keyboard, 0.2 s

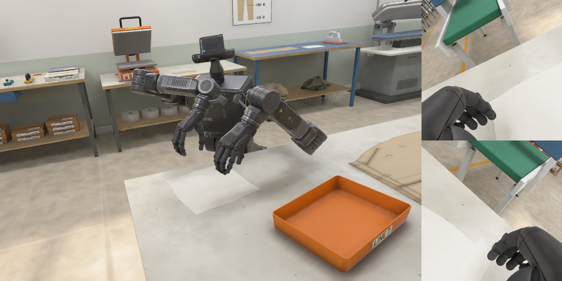R -92 455 996, 3 99 -11, -83 -3 -56, 57, tips 15 13 125, 21 84 126, 4 86 125, -12 87 122, -28 88 110. L 32 447 855, -7 99 8, 83 1 56, 57, tips 15 -13 125, 21 -84 126, 4 -86 125, -12 -86 122, -27 -88 109. Camera 1407, -2 39 92, 100 6 0

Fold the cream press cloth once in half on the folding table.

R> d8 f1 s3 e3 z6 L> a18 f6 s9 e3 j1 z6
